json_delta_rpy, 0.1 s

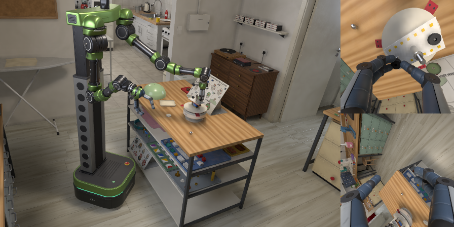R 505 -362 325, 62 -12 -78, -78 -1 -62, 72, tips 0 -45 145, 12 44 147, -12 44 147. L 737 237 202, 2 -7 -100, -26 96 -7, 12, tips 0 15 143, 12 -12 145, -12 -16 145. Base. Camera 1010 -1755 1093, -22 86 -47, 95 29 9

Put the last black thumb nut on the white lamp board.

{"right": {"grip": 0.58}, "left": {"position": {"x": -0.2, "y": -0.1, "z": -0.8}, "grip": 0.00}}
